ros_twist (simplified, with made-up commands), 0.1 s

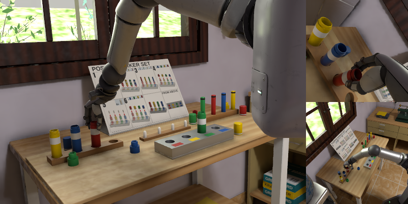R 522 -490 95, 0 0 -100, 82 -57 0, 23, tips 13 21 104, 20 56 105, 6 56 105, -8 34 52. Base. Camera 218 406 365, 12 -97 -21, -99 -11 -4

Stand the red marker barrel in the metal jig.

twist: {linear: {x: 0.002, y: -0.001, z: 0.033}, angular: {x: 0.00, y: 0.00, z: 0.00}}
gripper: {position: 0.008}
thumb: {thumb_x: 0.000, thumb_y: 0.000, thumb_z: 0.000}
index: {index_x: 0.000, index_y: 0.000, index_z: 0.000}
middle: {middle_x: 0.000, middle_y: 0.000, middle_z: 0.000}
ring: {ring_x: 0.000, ring_y: 0.000, ring_z: 0.000}
cmd_vel: {linear: {x: 0.000, y: 0.000}, angular: {z: 0.00}}
